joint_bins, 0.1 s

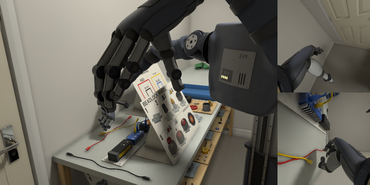R joints 24 80 -70 60 -2 58 6, 414 -571 49, 63 0 -78, 8 99 6, 11, tips 18 28 106, 18 66 108, 6 43 74, -10 40 66, -21 39 60. L joints 81 34 -33 96 53 -115 35, 575 236 503, 0 0 -100, -100 0 0, 96, tips 15 12 123, 21 -106 124, 4 -106 125, -13 -107 122, -28 -104 102. Torso joints 830. Camera 718 513 600, -42 -86 -31, -89 45 -4

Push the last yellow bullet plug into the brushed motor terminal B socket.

121 125 131 121 140 131 112 32 128 128 128 128 128 128 128 128 128 128 128 128 128 128 128 128 128 128 128 128 128 128 255 128 128 128 128 128 128 128 128 128 128 128 128 128 128 128 128
